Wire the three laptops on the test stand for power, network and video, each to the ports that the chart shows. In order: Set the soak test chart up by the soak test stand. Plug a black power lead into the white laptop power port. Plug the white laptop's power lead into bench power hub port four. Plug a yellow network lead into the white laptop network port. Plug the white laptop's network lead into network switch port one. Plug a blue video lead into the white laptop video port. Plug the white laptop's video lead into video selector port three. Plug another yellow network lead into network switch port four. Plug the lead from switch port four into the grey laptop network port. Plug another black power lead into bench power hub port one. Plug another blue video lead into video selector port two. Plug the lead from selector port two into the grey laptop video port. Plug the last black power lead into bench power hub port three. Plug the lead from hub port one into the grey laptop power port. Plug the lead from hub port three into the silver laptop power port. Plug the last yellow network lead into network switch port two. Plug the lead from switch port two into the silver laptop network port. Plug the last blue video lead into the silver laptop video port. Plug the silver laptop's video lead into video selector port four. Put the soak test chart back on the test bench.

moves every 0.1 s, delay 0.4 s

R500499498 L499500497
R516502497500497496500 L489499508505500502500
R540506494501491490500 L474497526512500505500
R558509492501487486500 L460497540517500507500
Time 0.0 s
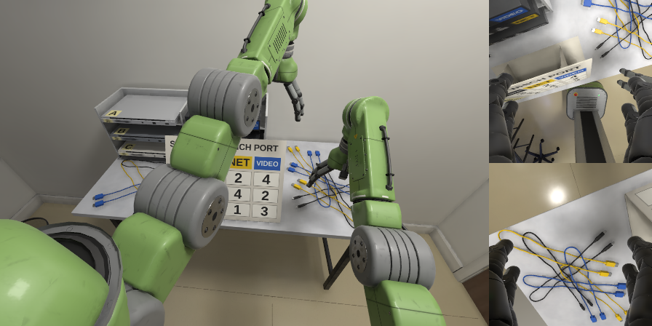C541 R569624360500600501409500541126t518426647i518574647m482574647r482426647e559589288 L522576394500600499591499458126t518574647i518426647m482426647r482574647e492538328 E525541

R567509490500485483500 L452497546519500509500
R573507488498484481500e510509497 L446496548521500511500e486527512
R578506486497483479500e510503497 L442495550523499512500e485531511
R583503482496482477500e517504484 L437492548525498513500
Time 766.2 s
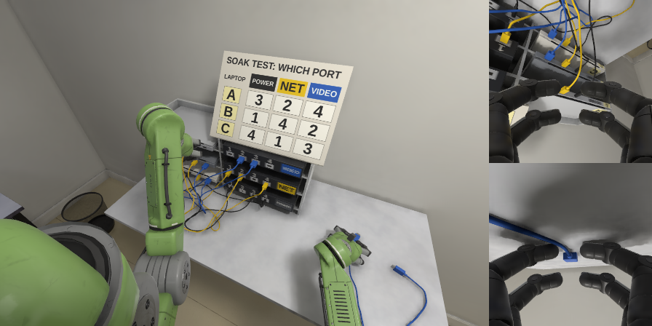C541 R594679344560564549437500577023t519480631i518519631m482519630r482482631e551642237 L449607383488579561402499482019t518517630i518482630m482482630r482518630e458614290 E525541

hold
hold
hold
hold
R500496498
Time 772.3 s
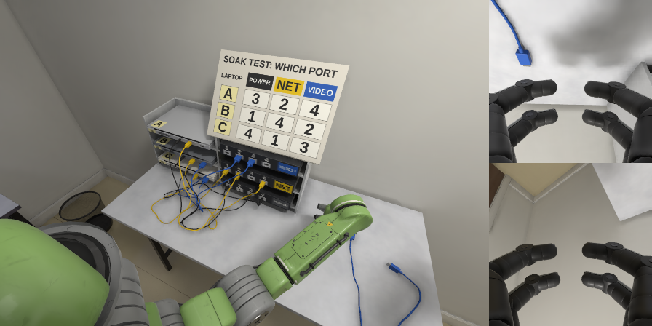C541 R648607290554578531449501586025t519479630i518520631m482520630r482480631e577615236 L579659357524583550410500543027t518521630i518478630m482478630r482522631e501623282 E525541

hold
hold
hold
hold
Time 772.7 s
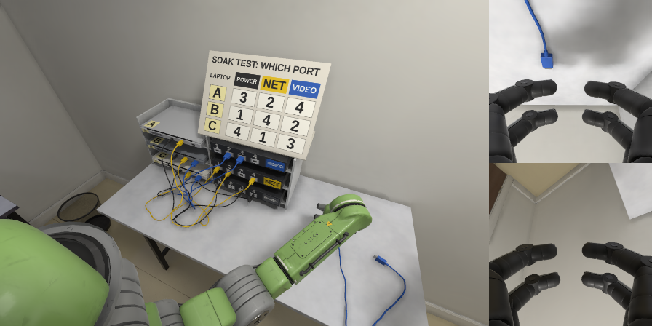C541 R646608291553579532448500586025t519479630i518520631m482520630r482480631e572615240 L576659358523583551410499543027t518521630i518478630m482478630r482522631e496623285 E525541

hold
hold
L498500500
L505502499500501500500
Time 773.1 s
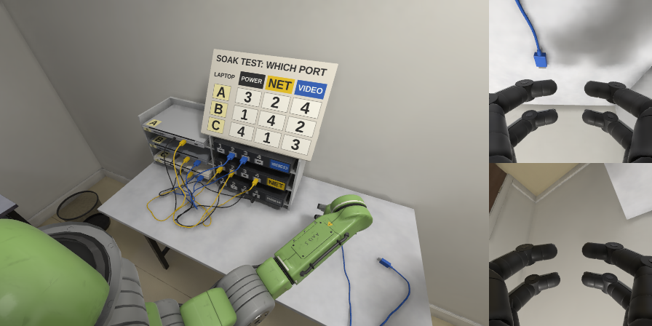C541 R648608290553578532449500586025t519479630i518520631m482520630r482480631e574615238 L578659357523583551410499543027t518521630i518478630m482478630r482522631e498623284 E525541

L513505498
L520509497499502500500
L525511497499503499500
L522510498500503499500
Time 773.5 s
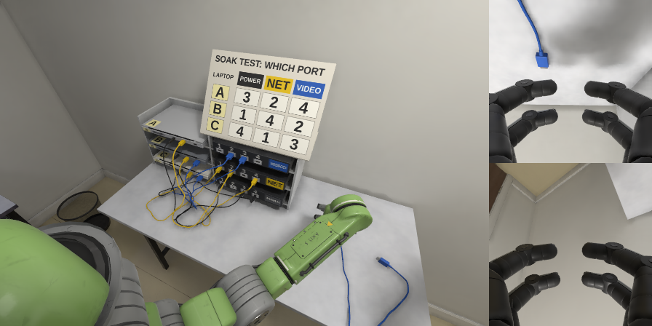C541 R648608290553578532449500586025t519479630i518520631m482520630r482480631e574615238 L578659357523583551410499543027t518521630i518478630m482478630r482522631e498623284 E525541

L515508498500502500500
L506504499
L501500499
hold
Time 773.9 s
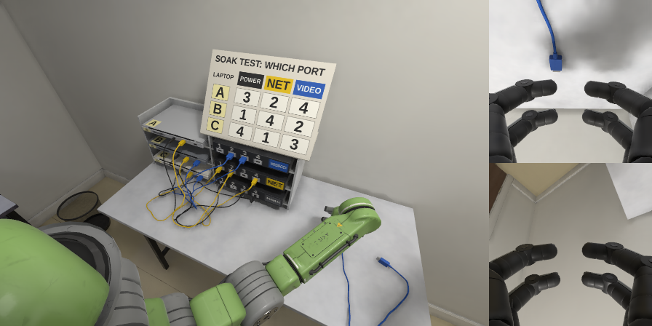C541 R648608290553578532449500586025t519479630i518520631m482520630r482480631e574615238 L584662357524584549411499545027t518521630i518478630m482478630r482522631e504621286 E525541

R499499499
hold
hold
L500503501503500498500
